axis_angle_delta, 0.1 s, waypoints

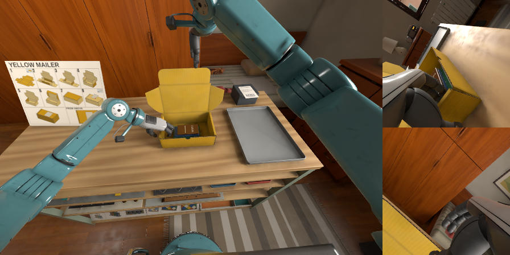R 660 -54 1137, 15 0 -99, 99 1 15, 47, tips 15 16 124, 21 78 125, 4 78 125. L 541 100 866, 26 -4 -97, -2 100 -5, 42, tips 15 -18 124, 21 -75 125, 4 -75 125. Base. Head -4 48. Camera 158 -5 1331, 67 -5 -74, -7 -100 0

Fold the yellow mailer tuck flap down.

right position: 0.8 0.1 -3.2; gripper: 4.7; thumb: 0.0 0.0 0.0; index: 0.0 0.0 0.0; middle: 0.0 0.0 0.0
left position: 0.1 0.0 -0.1; gripper: 3.0; thumb: 0.0 -0.6 0.0; index: 0.0 0.5 0.0; middle: 0.0 0.6 0.0
base: 0.0 0.0 0.0
head: 0.5 -0.8
